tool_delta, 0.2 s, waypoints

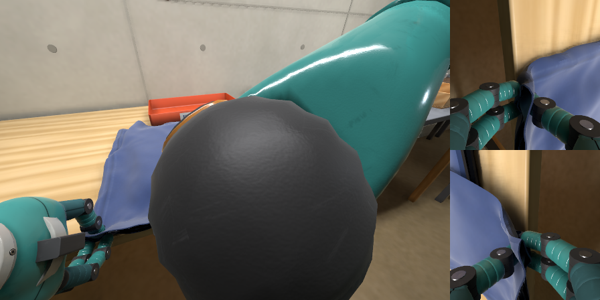R -56 231 178, -28 78 57, 34 63 -70, 0, tips 0 -8 146, 12 5 146, -12 6 148. L -184 230 140, -15 77 62, -18 -64 75, 0, tips 0 4 145, 12 -12 146, -12 -10 148. Base. Head -20 32. Camera 264, 0 53 85, 100 0 0

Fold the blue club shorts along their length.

R500507500500500500500t500532479i500476486m500473484 L499493502500500500500t500485492i500509496m500516492 B500500500 E498500
